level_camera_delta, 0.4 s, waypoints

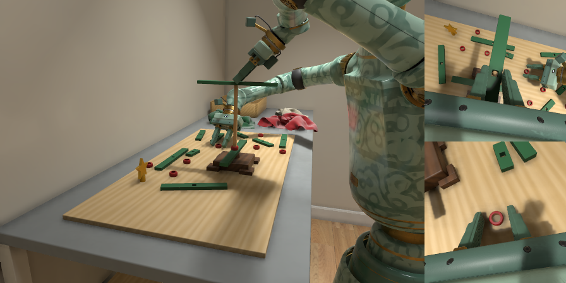R 24 312 1109, -36 73 -58, -84 1 54, 40. L 78 59 909, -66 73 20, 30 1 96, 23. Base. Camera 341, 0 26 96, 100 0 0

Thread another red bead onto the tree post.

R500500500 L500506500500500500477 B500500500
